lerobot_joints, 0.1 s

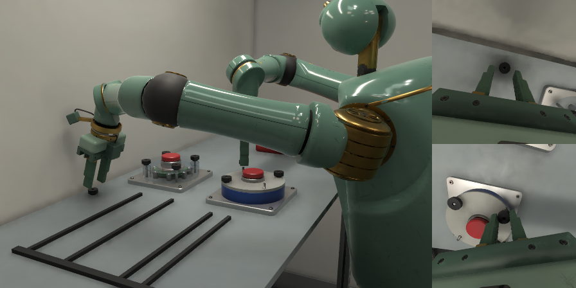R joints 124 13 -89 109 -110 110 -144, 436 4 898, 0 0 -100, 42 -91 0, 22. L joints 125 25 -113 65 121 -80 61, 736 209 859, 31 1 -95, 0 -100 -1, 37. Torso joints 145. Base. Camera 5 981 1195, 45 -86 -24, -89 -46 0
{"right_j1.pos": 123.5, "right_j2.pos": 13.3, "right_j3.pos": -88.6, "right_j4.pos": 108.8, "right_j5.pos": -110.3, "right_j6.pos": 109.5, "right_j7.pos": -144.4, "right_grip.pos": 20, "left_j1.pos": 124.8, "left_j2.pos": 25.2, "left_j3.pos": -113.3, "left_j4.pos": 65.0, "left_j5.pos": 121.1, "left_j6.pos": -79.7, "left_j7.pos": 61.3, "left_grip.pos": 33, "t1.pos": 145.4, "forward.pos": 0.0, "left.pos": 0.0, "turn_left.pos": 0.0}

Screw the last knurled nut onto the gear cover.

{"right_j1.pos": 123.4, "right_j2.pos": 13.3, "right_j3.pos": -88.7, "right_j4.pos": 108.8, "right_j5.pos": -110.3, "right_j6.pos": 109.4, "right_j7.pos": -144.3, "right_grip.pos": 0, "left_j1.pos": 124.4, "left_j2.pos": 25.2, "left_j3.pos": -113.3, "left_j4.pos": 64.8, "left_j5.pos": 120.9, "left_j6.pos": -79.4, "left_j7.pos": 61.1, "left_grip.pos": 33, "t1.pos": 145.4, "forward.pos": -0.1, "left.pos": 0.0, "turn_left.pos": 0.0}
